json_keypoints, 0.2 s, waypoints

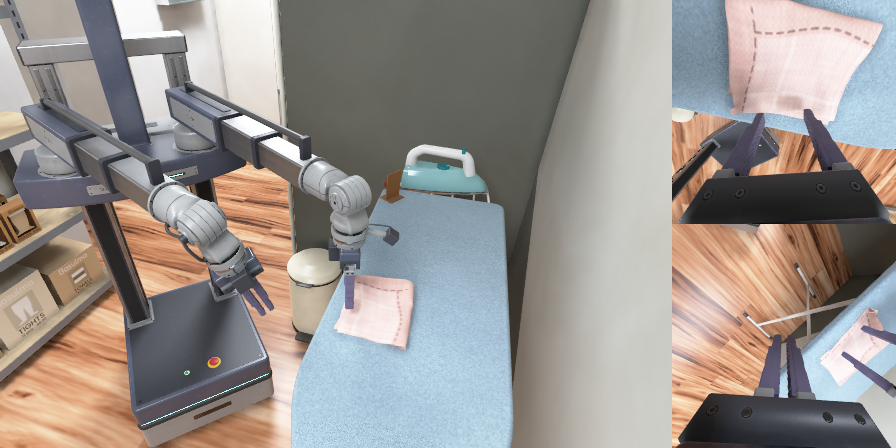R 680 157 930, 0 34 -94, 0 94 34, 7. L 705 334 916, -1 2 -100, 89 -45 -2, 57. Camera 1253 26 1509, -74 38 -56, 45 89 0
{"right": {"points": [680.3, 115.7, 1043.1, 680.2, 143.7, 925.6, 680.3, 169.3, 934.9]}, "left": {"points": [706.9, 332.1, 1035.9, 739.6, 317.0, 915.1, 670.6, 351.4, 916.7]}}

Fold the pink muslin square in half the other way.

{"right": {"points": [679.2, 116.3, 1042.5, 679.5, 147.0, 926.1, 679.5, 165.9, 932.7]}, "left": {"points": [692.8, 338.9, 1035.5, 721.5, 318.7, 914.5, 659.5, 364.6, 916.7]}}
